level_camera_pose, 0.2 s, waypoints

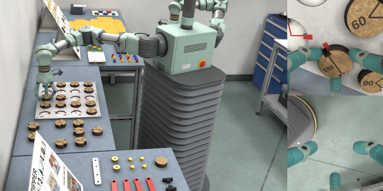R 245 753 2195, 0 100 0, 67 0 74, 59, tips 0 -38 147, 33 19 147, -33 19 146. L -444 904 1605, 0 100 0, 94 0 -33, 45, tips 0 31 146, 26 -15 146, -27 -14 146. Base. Camera 932, 4 47 88, 100 -8 0
R561688799500600500567500574059t500500500i500500500m500500500 L389726651500600500594500467045t500500500i500500500m500500500 B500500500

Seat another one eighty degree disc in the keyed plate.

Ri499499500m501500500 L389727651500600500594500467030t500489496i486508495m514508494
